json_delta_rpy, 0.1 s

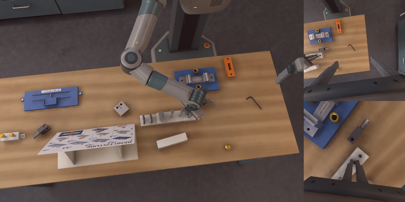R 655 -162 36, 0 0 -100, 86 51 0, 12. L 644 249 376, 0 0 -100, 0 100 0, 128. Base. Camera 1017 -410 1413, -32 4 -95, 12 99 0

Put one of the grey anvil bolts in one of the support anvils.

{"right": {"position": {"x": 0.1, "y": 0.0, "z": 3.4}, "grip": 0.00}}
